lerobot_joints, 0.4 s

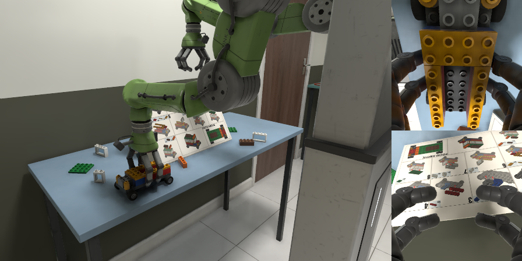R joints -8 -7 81 38 59 -147 -15, 525 -132 324, 0 0 -100, 12 99 0, 41, tips 18 -28 130, 18 28 130, -18 29 130, -18 -29 130. L joints 4 -18 20 83 147 104 -37, 376 216 36, 0 0 -100, 100 -1 0, 62, tips 19 39 146, 18 -39 147, -18 -39 146, -18 39 146. Torso joints 837. Base. Camera -237 587 413, 69 -66 -31, -69 -72 0
{"right_j1.pos": -8.5, "right_j2.pos": -6.8, "right_j3.pos": 80.6, "right_j4.pos": 38.5, "right_j5.pos": 59.2, "right_j6.pos": -146.9, "right_j7.pos": -15.4, "right_grip.pos": 32, "right_thumb_x.pos": 18.4, "right_thumb_y.pos": -28.4, "right_thumb_z.pos": 130.3, "right_index_x.pos": 18.4, "right_index_y.pos": 28.3, "right_index_z.pos": 130.4, "right_middle_x.pos": -18.4, "right_middle_y.pos": 29.2, "right_middle_z.pos": 130.3, "right_ring_x.pos": -18.4, "right_ring_y.pos": -29.0, "right_ring_z.pos": 130.5, "left_j1.pos": 3.6, "left_j2.pos": -17.5, "left_j3.pos": 20.2, "left_j4.pos": 83.0, "left_j5.pos": 147.5, "left_j6.pos": 103.5, "left_j7.pos": -36.6, "left_grip.pos": 49, "left_thumb_x.pos": 18.6, "left_thumb_y.pos": 38.8, "left_thumb_z.pos": 146.3, "left_index_x.pos": 18.4, "left_index_y.pos": -38.7, "left_index_z.pos": 146.5, "left_middle_x.pos": -18.4, "left_middle_y.pos": -38.7, "left_middle_z.pos": 146.4, "left_ring_x.pos": -18.4, "left_ring_y.pos": 39.1, "left_ring_z.pos": 146.5, "t1.pos": 837.2, "forward.pos": 0.0, "left.pos": 0.0, "turn_left.pos": 0.0}

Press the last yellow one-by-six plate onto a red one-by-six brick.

{"right_j1.pos": -8.5, "right_j2.pos": -6.7, "right_j3.pos": 80.6, "right_j4.pos": 38.5, "right_j5.pos": 59.2, "right_j6.pos": -146.9, "right_j7.pos": -15.4, "right_grip.pos": 32, "right_thumb_x.pos": 18.3, "right_thumb_y.pos": -28.5, "right_thumb_z.pos": 130.3, "right_index_x.pos": 18.4, "right_index_y.pos": 28.2, "right_index_z.pos": 130.3, "right_middle_x.pos": -18.4, "right_middle_y.pos": 29.3, "right_middle_z.pos": 130.2, "right_ring_x.pos": -18.4, "right_ring_y.pos": -28.9, "right_ring_z.pos": 130.9, "left_j1.pos": 3.6, "left_j2.pos": -17.5, "left_j3.pos": 20.2, "left_j4.pos": 82.9, "left_j5.pos": 147.5, "left_j6.pos": 103.6, "left_j7.pos": -36.7, "left_grip.pos": 65, "left_thumb_x.pos": 18.6, "left_thumb_y.pos": 49.9, "left_thumb_z.pos": 146.4, "left_index_x.pos": 18.4, "left_index_y.pos": -49.6, "left_index_z.pos": 146.5, "left_middle_x.pos": -18.4, "left_middle_y.pos": -49.6, "left_middle_z.pos": 146.4, "left_ring_x.pos": -18.4, "left_ring_y.pos": 50.0, "left_ring_z.pos": 146.5, "t1.pos": 837.1, "forward.pos": 0.2, "left.pos": 0.0, "turn_left.pos": 0.0}
